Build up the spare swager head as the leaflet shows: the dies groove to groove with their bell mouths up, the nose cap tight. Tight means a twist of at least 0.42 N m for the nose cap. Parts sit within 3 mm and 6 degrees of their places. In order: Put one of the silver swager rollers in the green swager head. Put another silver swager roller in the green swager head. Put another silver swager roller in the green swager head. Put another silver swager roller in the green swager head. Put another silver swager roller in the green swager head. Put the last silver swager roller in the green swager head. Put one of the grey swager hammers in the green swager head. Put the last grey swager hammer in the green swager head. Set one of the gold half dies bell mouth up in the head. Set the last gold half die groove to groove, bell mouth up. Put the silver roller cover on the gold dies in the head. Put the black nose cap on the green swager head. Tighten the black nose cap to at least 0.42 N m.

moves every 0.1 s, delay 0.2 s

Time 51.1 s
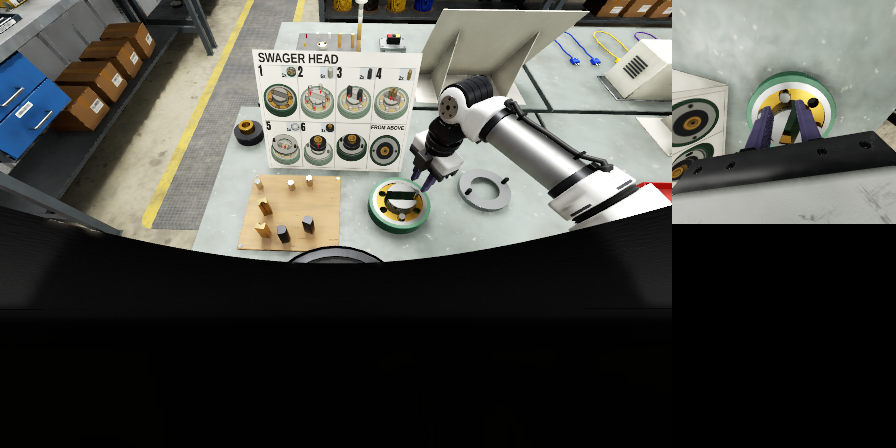C563 R558621345499600501546501411032e593560261 E500563

R480500504500508500500
R475502504500510500500e498495516
R472503504500512500500
R470502505500512500500
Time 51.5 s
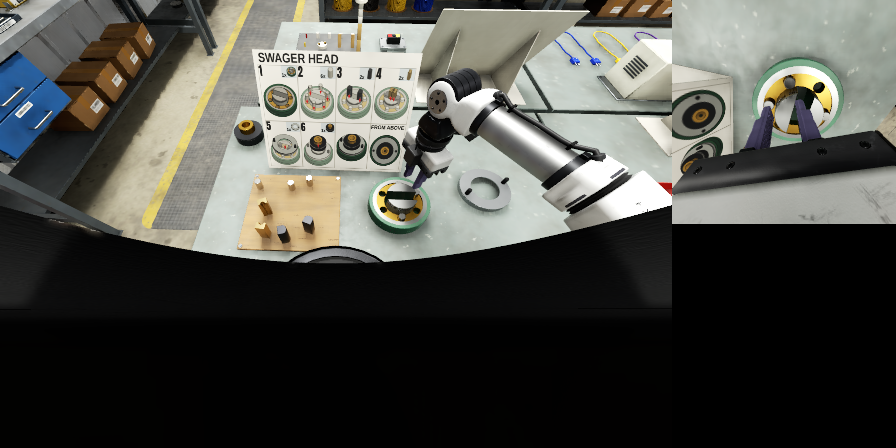C563 R552620347500600501537501407032e592559265 E500563

R470502505500512501500
R469501505500513501500e494494522
R468501505500512500500
R468501505500512500500
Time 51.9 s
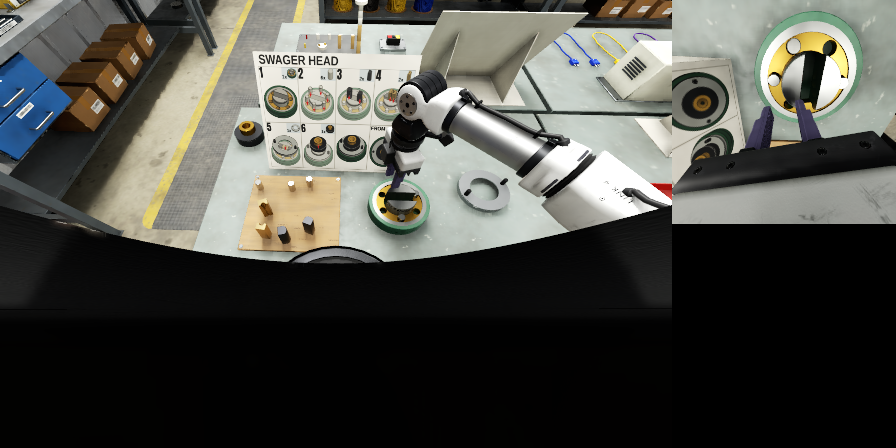C563 R539622349500600501520501402032e591559274 E500563

R468501505500512500500
R468501505500512500500e489495526
R468502506500512501500
R469501506500513501500
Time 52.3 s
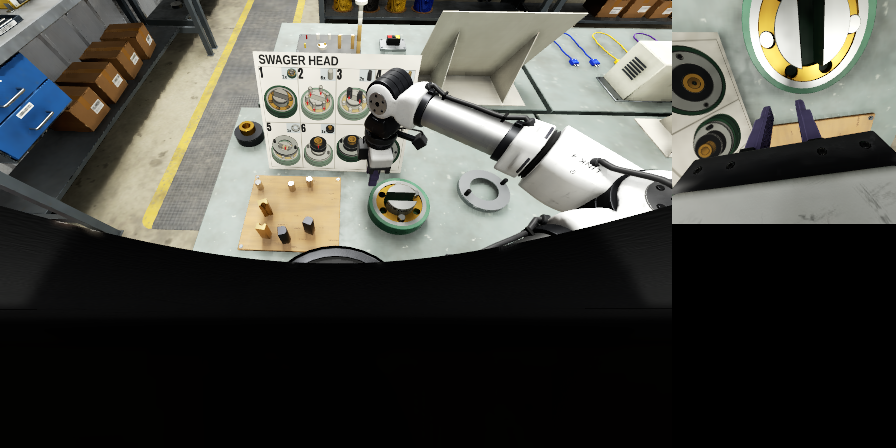C563 R527622351500600501504501400032e587557285 E500563

R469500506500513500500e486494526
R469500506500512500500
R469501506500512500500
R469501505500512500500
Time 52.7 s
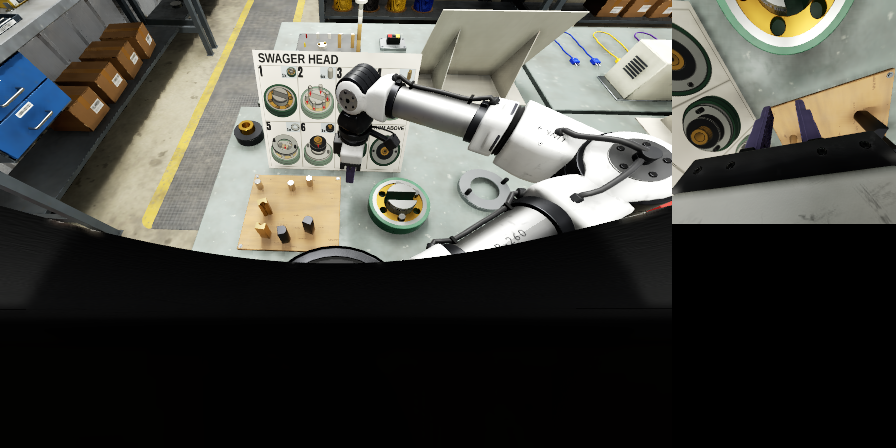C563 R511622354500600501482501402032e582554297 E500563

R469501505500512500500e482495525
R469501505500512500500
R471501505500512500500
R475501504500510501500
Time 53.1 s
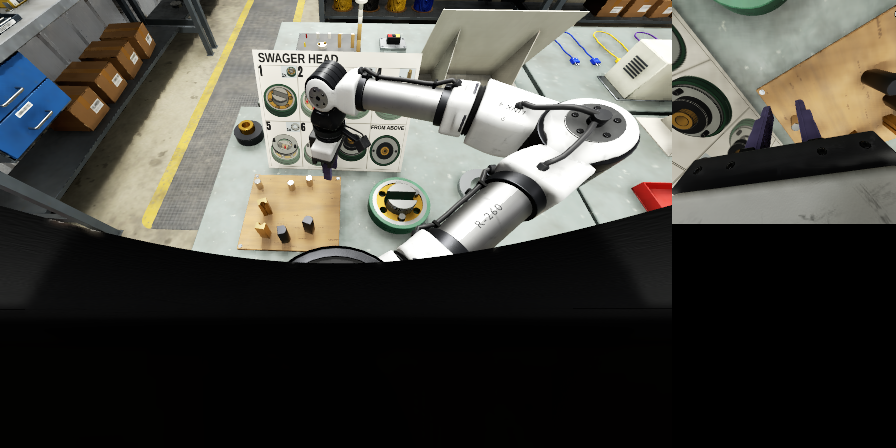C563 R498623356501600501465501406032e574552308 E500563

R480502504501508501500
R485504504501506500500
R490506502500504500500e492499509
R494510501
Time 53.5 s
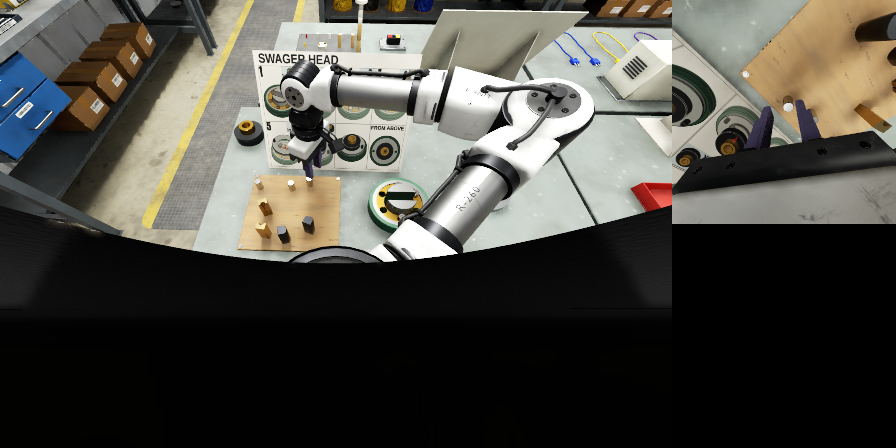C563 R487623358500600501451501413032e567553316 E500563

R496514500500501500500
R499519500500501500500
R500520500
R500516500
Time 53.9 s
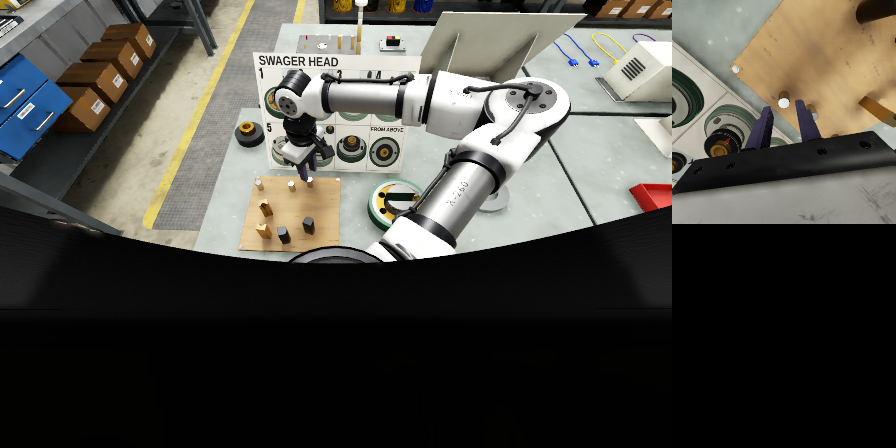C563 R484629359501600501447501415032e564555320 E500563

R500510500
R500505500
hold
hold
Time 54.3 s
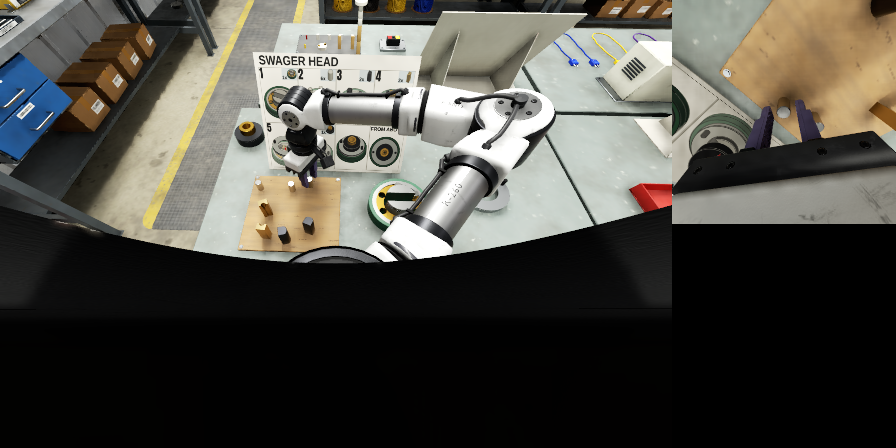C563 R484636359501600501447501415032e564559321 E500563

R500500500500500500494
Re499496499
hold
hold
R500499500500500500494
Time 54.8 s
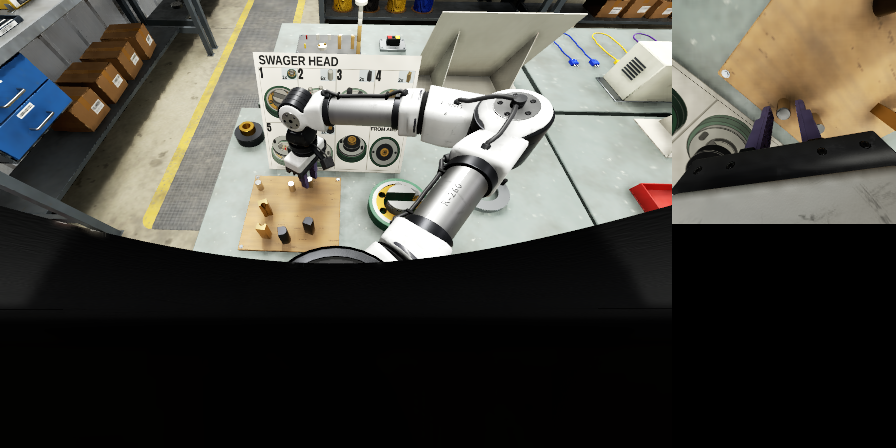C563 R484636359501600501447501415032e564558321 E500563

hold
R500500500500500500494
hold
R500500500500500500494
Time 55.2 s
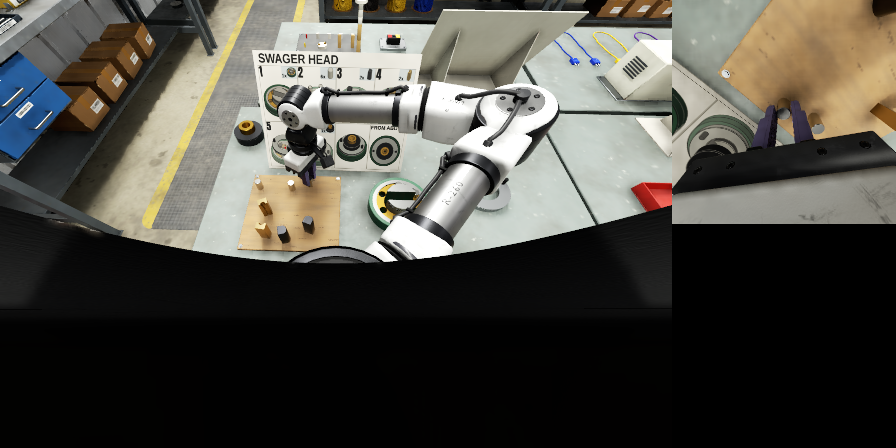C563 R484635359501600501447501415021e564557321 E500563

hold
R500500500500500500494
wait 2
R500494500
R500487500
R500477499
R499470499
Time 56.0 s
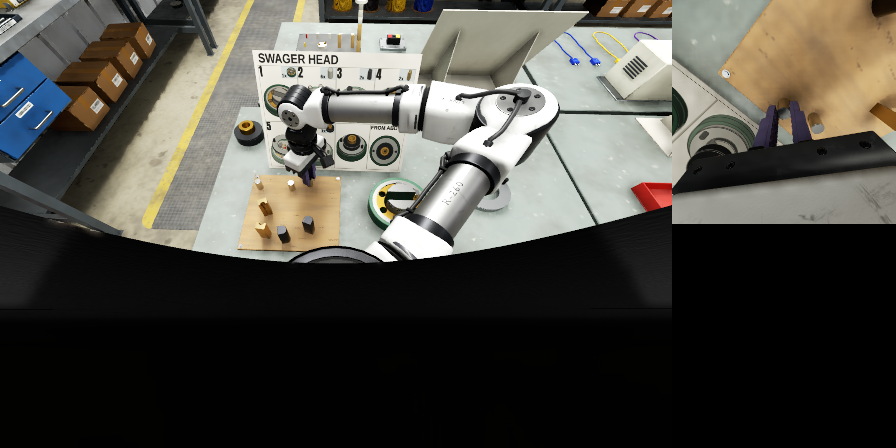C563 R484634359501600501447501415018e564557321 E500563

R499470500e500484496
R501476501
R503483500
R506489498
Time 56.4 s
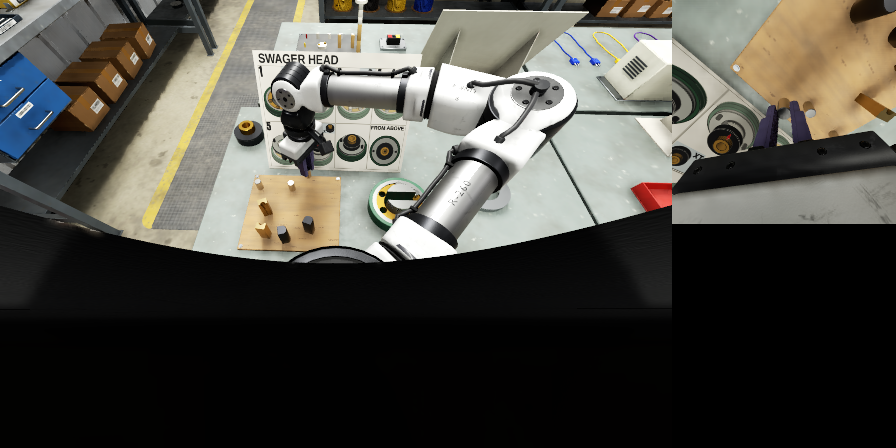C563 R484623359501600501447501415018e564552319 E500563

R510494496
R515497494
R524498492e517498479
R531499490
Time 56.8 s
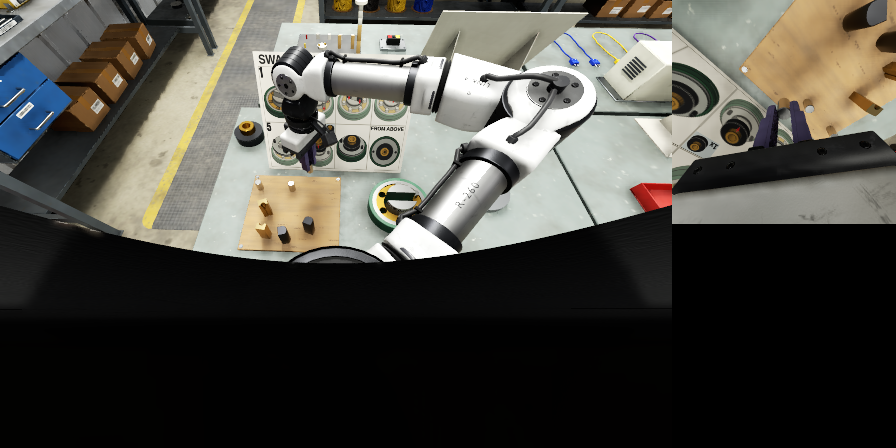C563 R486618358501600501447501415018e566550316 E500563

R537499488
R540499487e525501464
R541500486
R541501485
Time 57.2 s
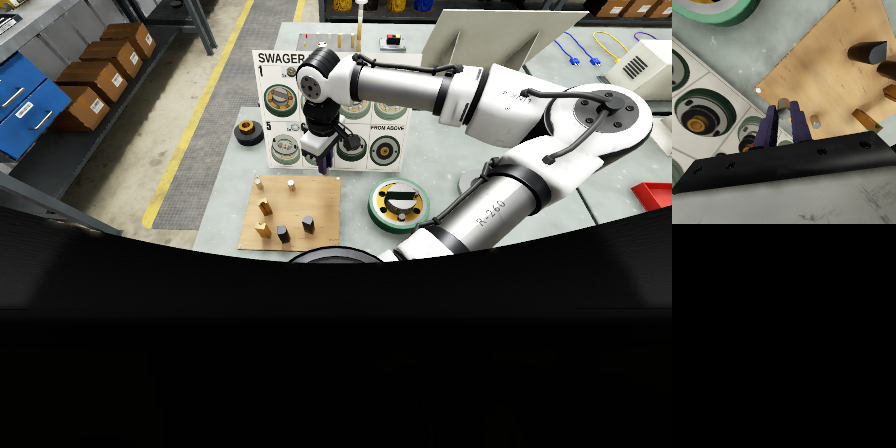C563 R499617354500600501447501415018e575549305 E500563

R542500485e519502458
R542500485
R542499485
R541500485e512503458
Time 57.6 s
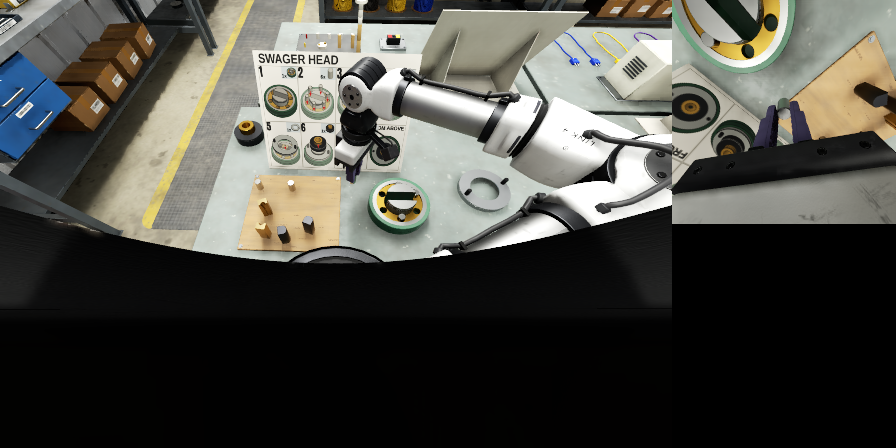C563 R517617347500600501447501415018e585550287 E500563

R541501485
R541501485
R540500486e505504461
R539499486
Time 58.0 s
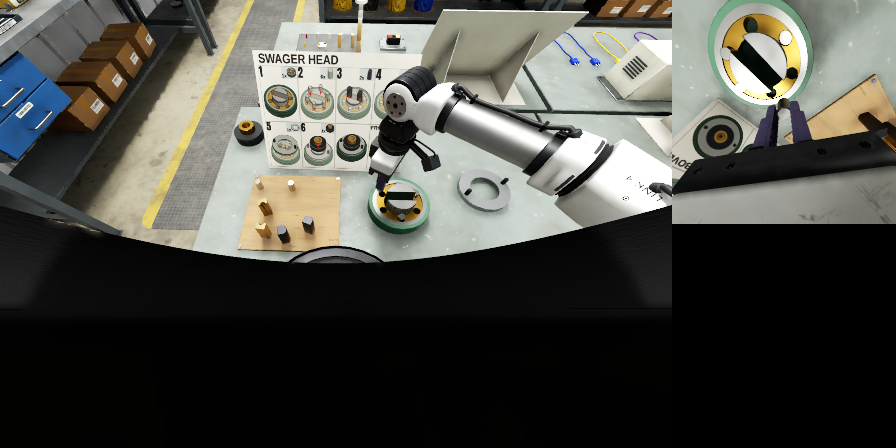C563 R535617341500600501447501415018e590553269 E500563

R534499487
R528500489
R521502492e499501482
R514504495
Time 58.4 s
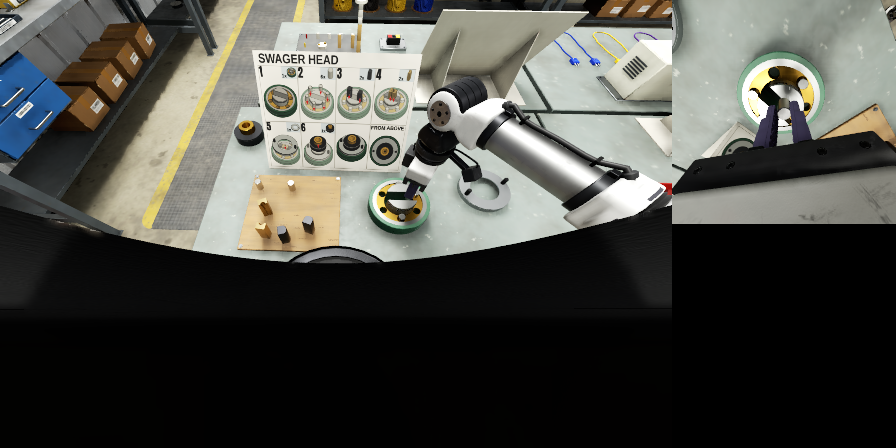C563 R551617335500600501447501415018e592555253 E500563

R508508497
R505512499
R502517501
R500519501
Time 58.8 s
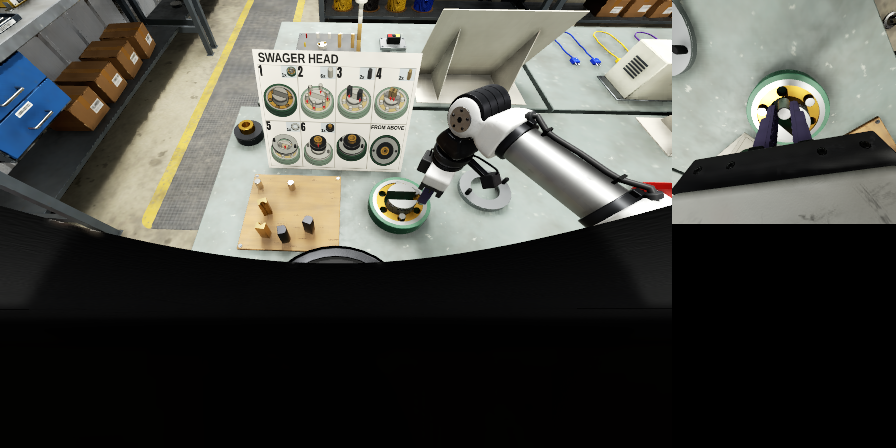C563 R558618332500600501447501415018e592556247 E500563

R500516501
R500510500e501502501
R499504500
hold
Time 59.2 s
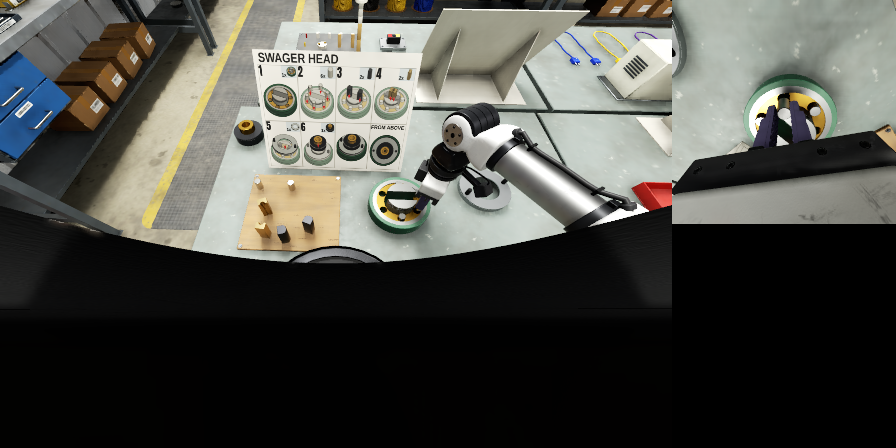C563 R559626332501600501447501415018e593560248 E500563

hold
R501500500
hold
hold
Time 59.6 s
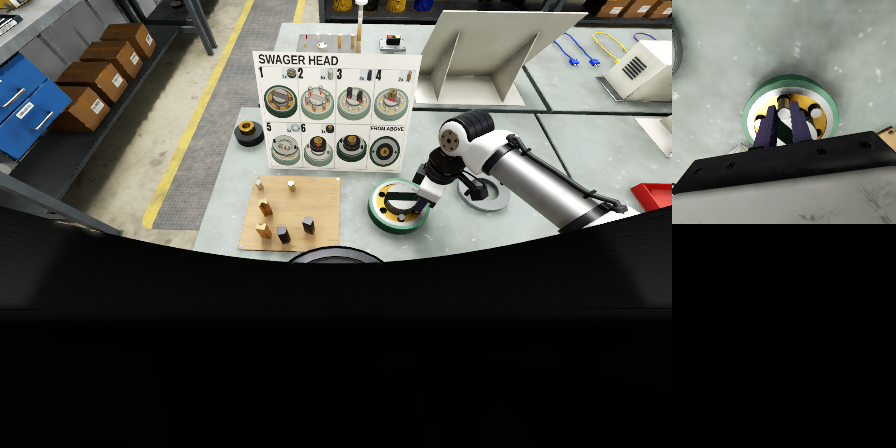C563 R559628332501600501447501415018e593561248 E500563

hold
R501501500
R502503500
hold
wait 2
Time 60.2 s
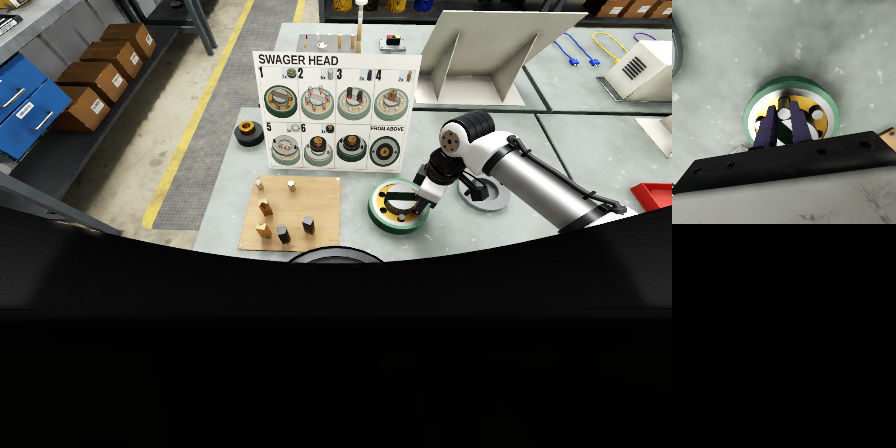C563 R559629332501600501447501415018e593561248 E500563

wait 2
R500500499
R500501499
R500503500
R500504500
R500506500
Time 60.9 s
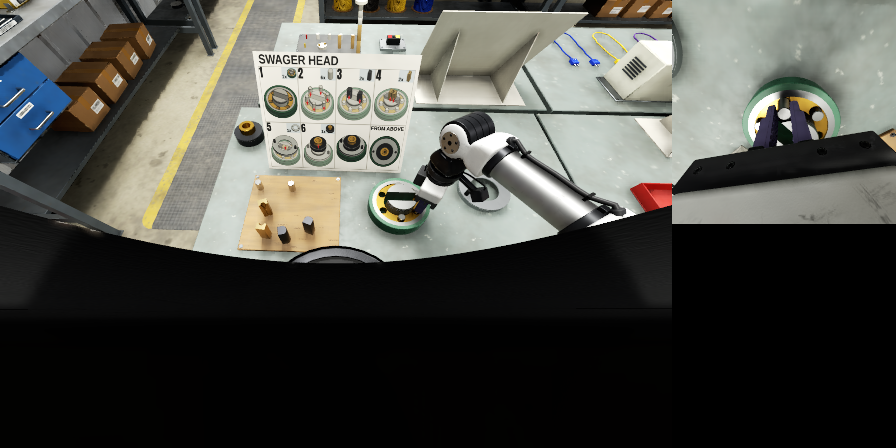C563 R559629332501600501447501415018e593562248 E500563

R500509500
R501509500
R501506500
hold
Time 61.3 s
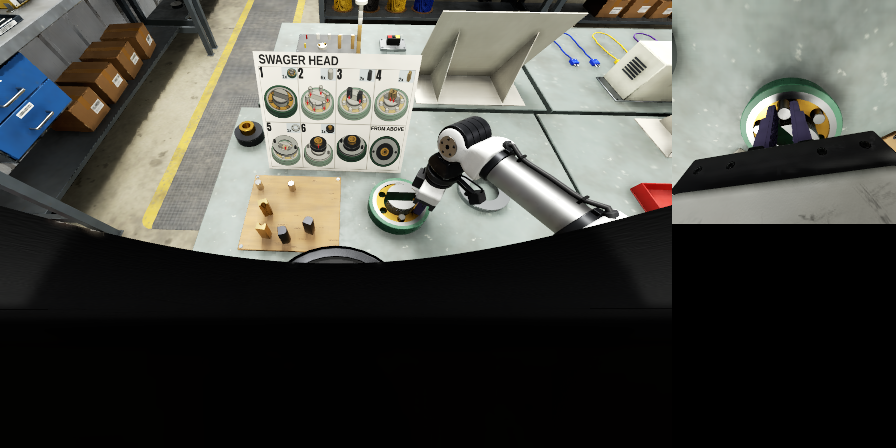C563 R559632332500600501447501415018e593563248 E500563

hold
hold
R501500500500500500515
R501500500500500500514
hold
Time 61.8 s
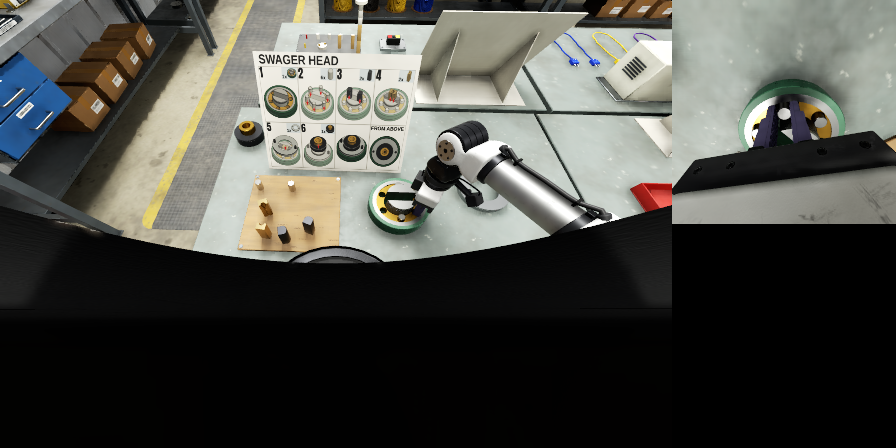C563 R559633332500600501447501415018e593564248 E500563

hold
hold
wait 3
R500494500
R499487500
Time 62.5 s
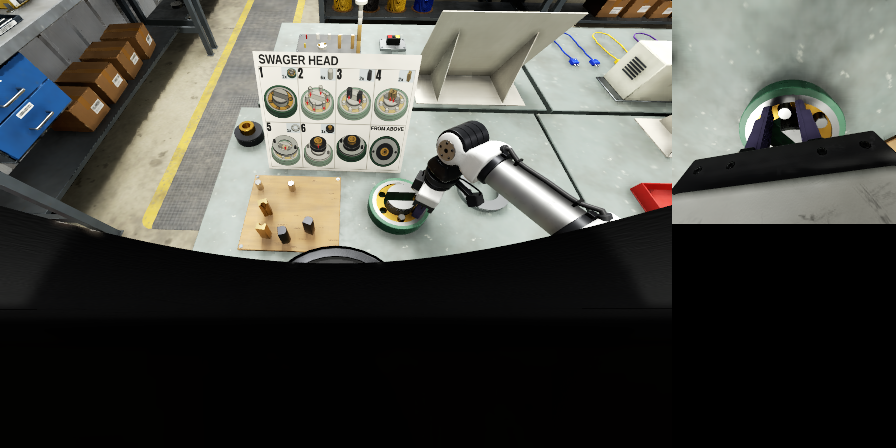C563 R560633332500600501447501415032e593564248 E500563

R499480500
R498477501e498486500
R496480501
R494486502
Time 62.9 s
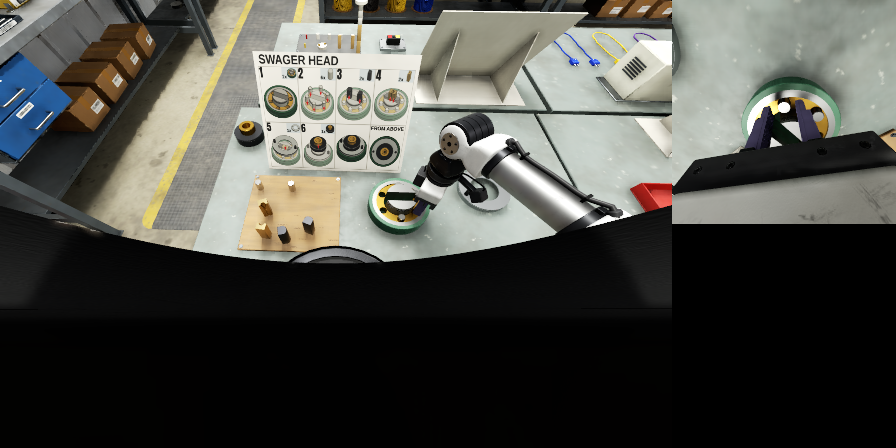C563 R559628332500600501447501415032e593562248 E500563

R490492503
R485496504
R477499506
R470501508e500495524
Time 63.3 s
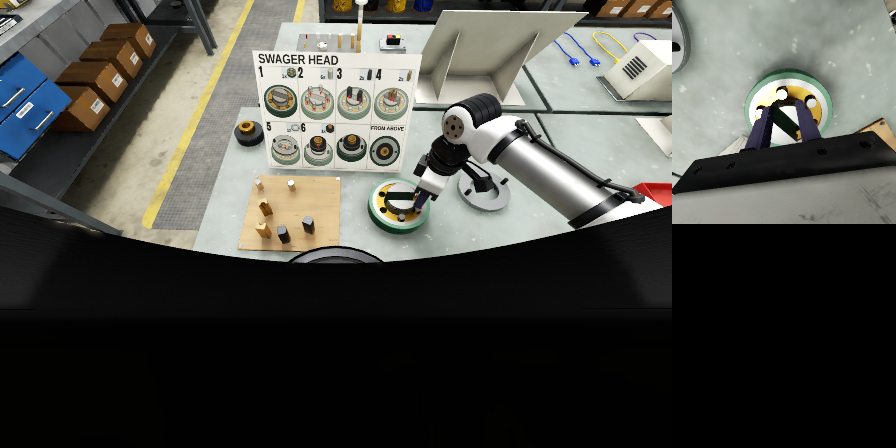C563 R556621333500600501447501415032e592558249 E500563

R463502509
R457502510
R456502511e495496540
R457502511
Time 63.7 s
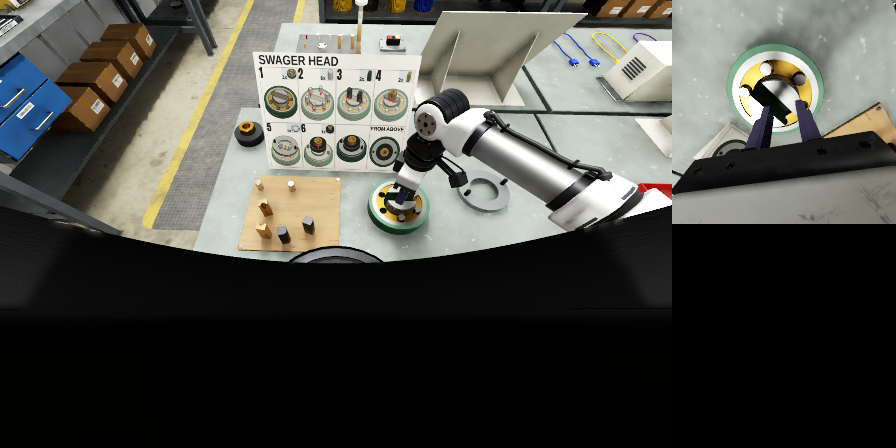C563 R544622336500600501447501415032e592557259 E500563

R457502511
R457501512e487497543
R457501512
R457500512
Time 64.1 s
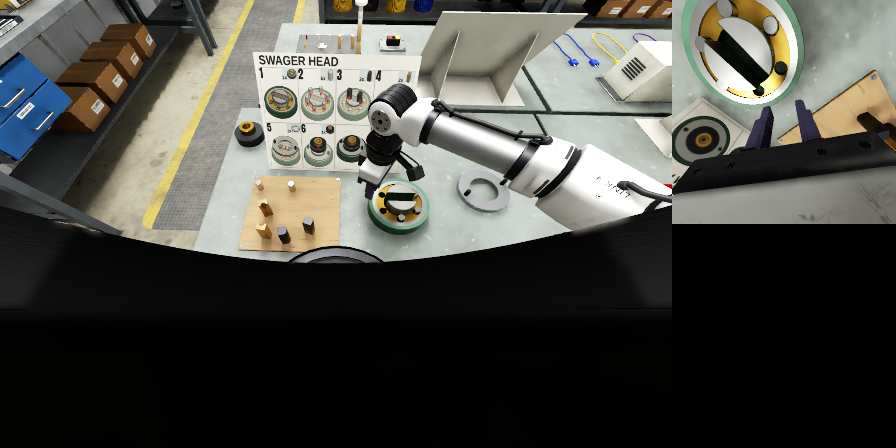C563 R525623341500600501447501415032e589556277 E500563

R457500512e480496543
R457501511
R457502511
R456503512e472500540
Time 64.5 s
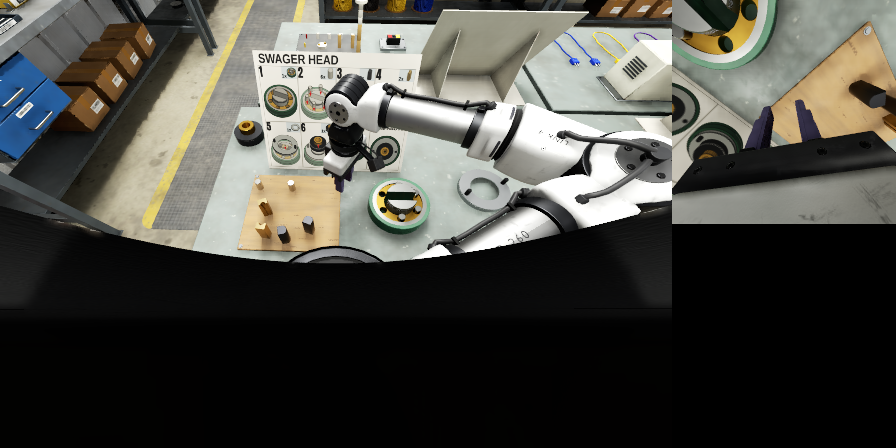C563 R506622346500600501447501415032e582553297 E500563

R456502511
R458502509
R463501508e471500528
R469501508
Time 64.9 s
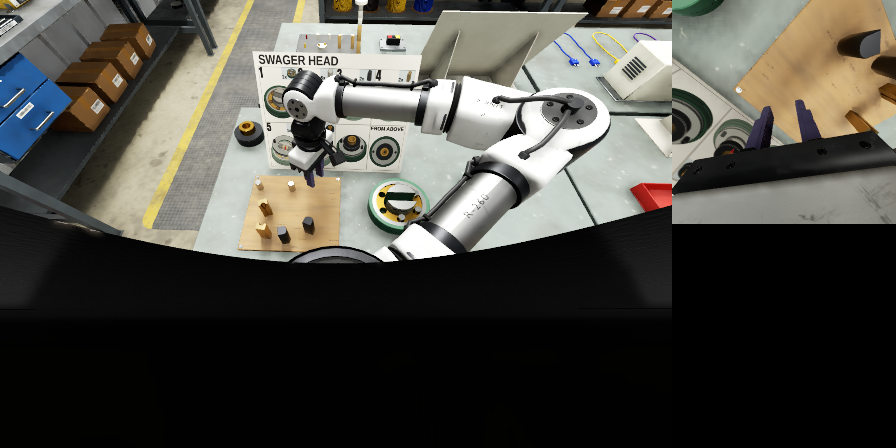C563 R487624351500600501447501415032e569553314 E500563

R476502506
R484506504
R490510502
R494514501
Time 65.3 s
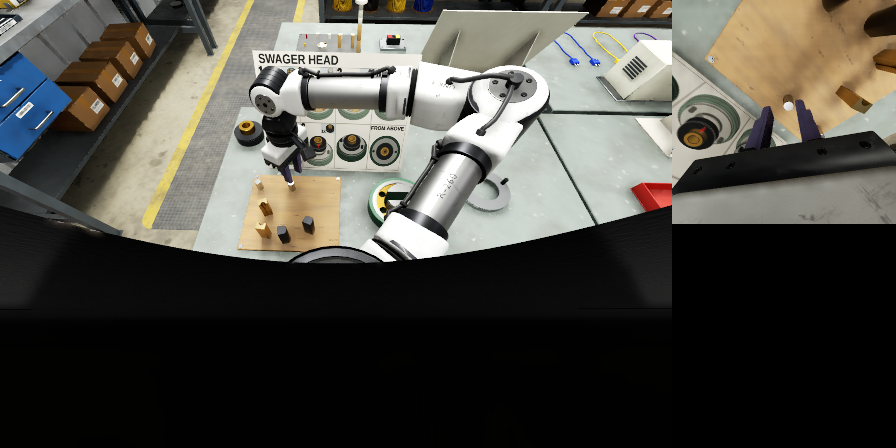C563 R473624354500600501447501415032e558554325 E500563

R497518501
R500520501e498507503
R501517501
R500511501
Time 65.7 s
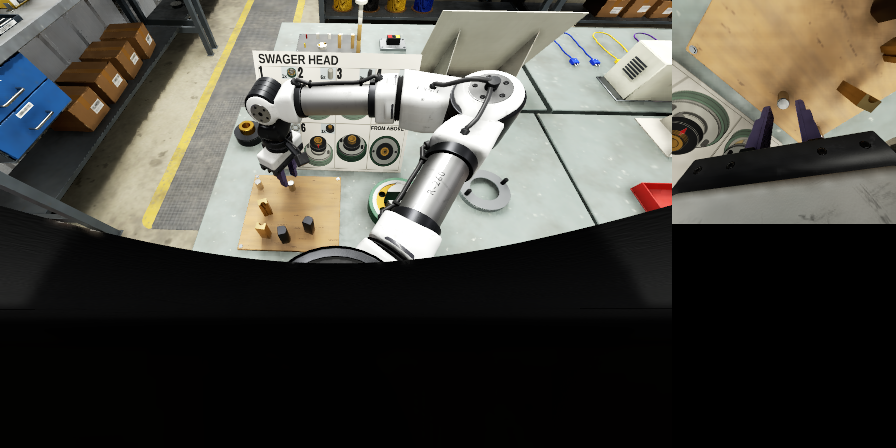C563 R470630355500600501447501415032e556557328 E500563

hold
R500501500
hold
hold
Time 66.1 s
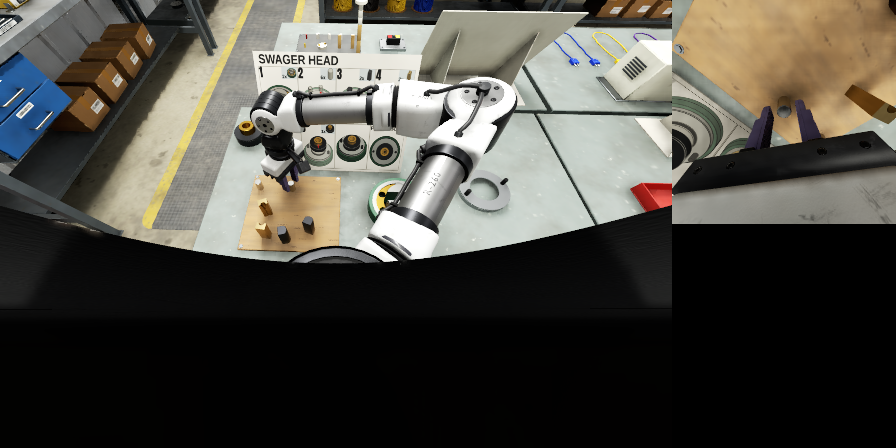C563 R470635356500600501447501415032e555559328 E500563

R500500500500500500494
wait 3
R500500500500500500494
R500500500500500500494
R500500500500500500494
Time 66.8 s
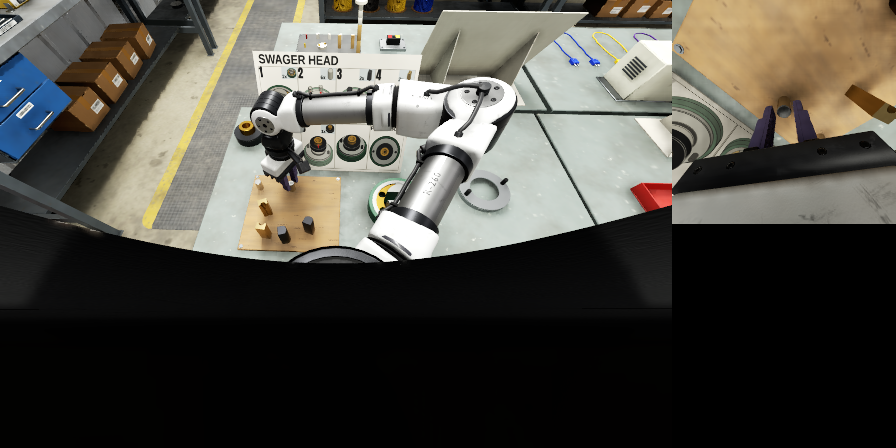C563 R470635356500600501447501415026e555559328 E500563

R500500500500500500494
hold
hold
R500500500500500500494
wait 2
R500495500
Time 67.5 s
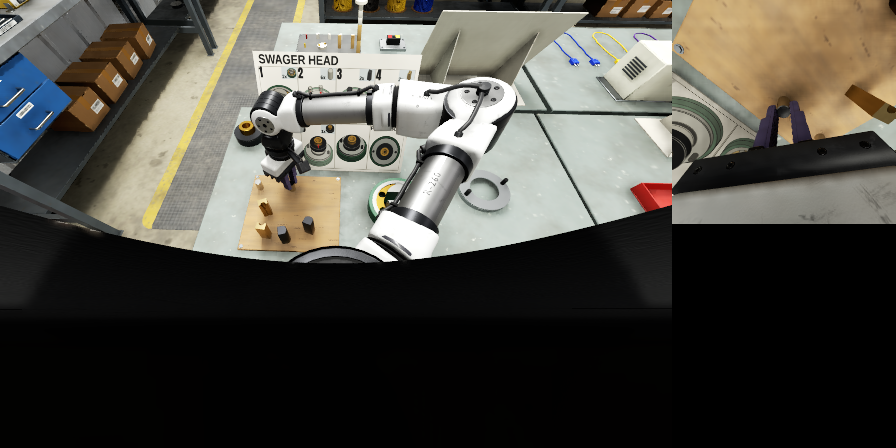C563 R470635356500600501447501415018e555559328 E500563

R500487500
R500476500
R500469500e501483495
R501470500
